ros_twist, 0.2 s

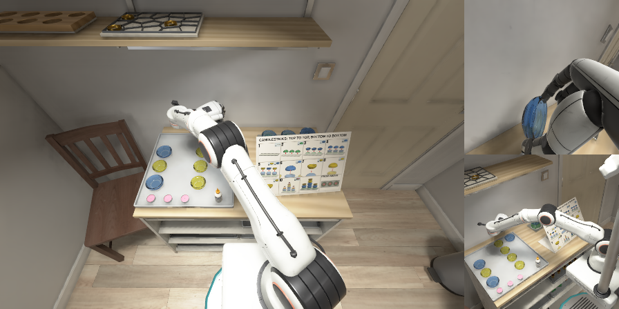R 851 248 142, 46 -17 -87, 45 -80 40, 55, tips 21 13 177, 21 115 178, 10 63 89, -14 61 80, -31 60 73. Base. Head 0 50. Camera 19 158 828, 64 0 -77, 0 -100 0

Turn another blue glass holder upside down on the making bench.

twist: {linear: {x: 0.001, y: -0.125, z: -0.022}, angular: {x: 0.33, y: -0.20, z: -0.53}}
gripper: {position: 0.040}
thumb: {thumb_x: 0.000, thumb_y: 0.000, thumb_z: 0.000}
index: {index_x: 0.000, index_y: 0.000, index_z: 0.000}
middle: {middle_x: 0.000, middle_y: 0.000, middle_z: 0.000}
ring: {ring_x: 0.000, ring_y: 0.000, ring_z: 0.000}
little: {little_x: 0.000, little_y: 0.000, little_z: 0.000}
cmd_vel: {linear: {x: 0.000, y: 0.000}, angular: {z: 0.00}}
head: {pan: 0.00, tilt: 0.00}
